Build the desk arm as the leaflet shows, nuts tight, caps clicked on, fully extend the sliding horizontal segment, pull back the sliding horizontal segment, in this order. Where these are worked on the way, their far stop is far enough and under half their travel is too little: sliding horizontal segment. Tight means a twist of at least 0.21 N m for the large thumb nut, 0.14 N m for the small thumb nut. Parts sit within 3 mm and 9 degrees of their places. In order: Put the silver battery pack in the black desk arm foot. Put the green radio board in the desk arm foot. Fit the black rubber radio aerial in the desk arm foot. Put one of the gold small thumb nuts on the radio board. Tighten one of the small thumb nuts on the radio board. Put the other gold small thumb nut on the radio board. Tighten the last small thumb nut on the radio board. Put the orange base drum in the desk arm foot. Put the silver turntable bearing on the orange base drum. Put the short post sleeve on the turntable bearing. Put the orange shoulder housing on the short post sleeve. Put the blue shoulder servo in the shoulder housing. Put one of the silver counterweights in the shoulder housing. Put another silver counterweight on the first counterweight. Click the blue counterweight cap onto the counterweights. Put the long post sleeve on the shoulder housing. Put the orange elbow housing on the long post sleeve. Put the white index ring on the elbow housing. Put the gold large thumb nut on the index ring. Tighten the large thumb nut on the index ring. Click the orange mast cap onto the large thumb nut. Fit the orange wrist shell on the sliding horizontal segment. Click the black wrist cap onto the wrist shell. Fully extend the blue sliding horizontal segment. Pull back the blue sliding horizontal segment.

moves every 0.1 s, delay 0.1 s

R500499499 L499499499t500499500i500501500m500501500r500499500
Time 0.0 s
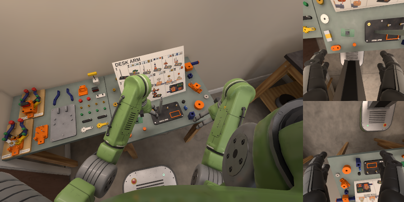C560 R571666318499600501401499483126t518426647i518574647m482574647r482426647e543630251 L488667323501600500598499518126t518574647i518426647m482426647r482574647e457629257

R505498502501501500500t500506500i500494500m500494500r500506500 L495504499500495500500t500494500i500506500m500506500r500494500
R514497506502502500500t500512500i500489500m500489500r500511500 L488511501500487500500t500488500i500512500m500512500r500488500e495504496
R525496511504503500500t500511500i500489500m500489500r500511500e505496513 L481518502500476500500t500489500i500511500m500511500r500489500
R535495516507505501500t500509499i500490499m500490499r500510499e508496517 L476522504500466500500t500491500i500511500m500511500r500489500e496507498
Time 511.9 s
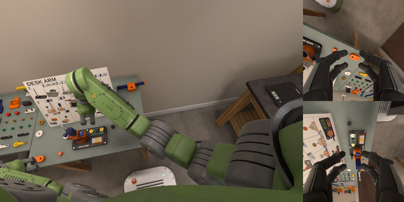C560 R432654322473596494516498401038t518473647i518527647m482527646r482473646e508619283 L360684266488598514420499440027t518521646i518478646m482478646r482521646e442636239

R530481513
R520486507
R510493503
hold
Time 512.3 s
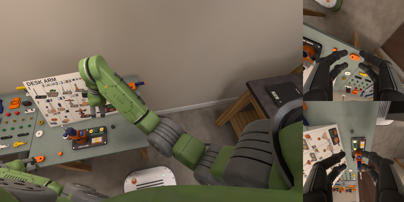C560 R440649326474596494516498401038t518473647i518527647m482527646r482473646e512618284 L360684266488598514420499440027t518521646i518478646m482478646r482521646e442636239

hold
hold
B497503502
B490511509
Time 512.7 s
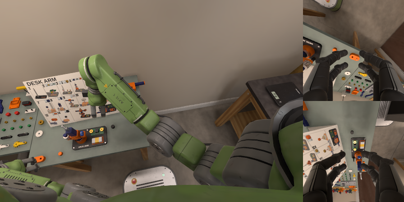C560 R440649326474596493517498401038t518473647i518527647m482527646r482473646e511617284 L360684265488598514420499440027t518521646i518478646m482478646r482521646e442636239

B479522519
B469532528
B462540534
B459543536
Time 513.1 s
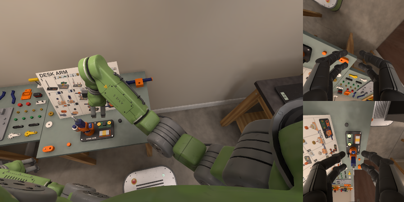C561 R440649324474596493517498401038t518473647i518527647m482527646r482473646e510617282 L359683264488598513420498440027t518521646i518478646m482478646r482521646e441636237

B460541535
B465535531
L505497504 B474526524
B485515513
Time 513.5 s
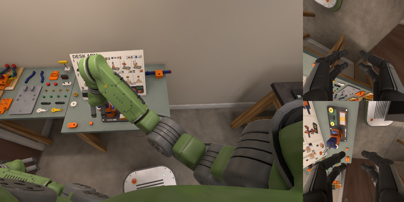C560 R442649327475597494517498401038t518473647i518527647m482527646r482473646e515618287 L362684267489598514420500440027t518521646i518478646m482478646r482521646e445636242

B498506505
B510505504
B522510508
B532517513
